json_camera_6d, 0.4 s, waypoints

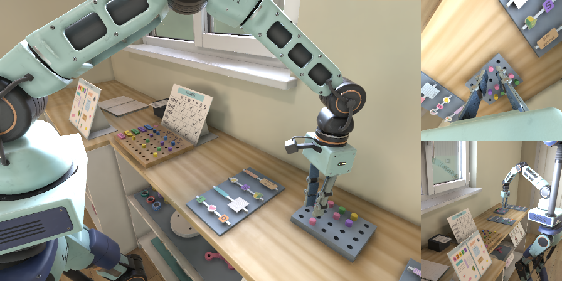R 261 159 607, 2 88 48, -21 -46 86, 24. Base. Camera 1281, -2 -88 -48
{"arm": {"position": [0.261, 0.159, 0.607], "rotation": [-0.977, 0.119, -0.176, -0.211, -0.464, 0.860], "gripper": 0.024}, "base": [0.000, 0.000, 0.000]}

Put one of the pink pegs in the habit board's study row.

{"arm": {"position": [0.267, 0.173, 0.609], "rotation": [-0.984, 0.111, -0.142, -0.177, -0.469, 0.865], "gripper": 0.024}, "base": [0.000, 0.000, 0.000]}
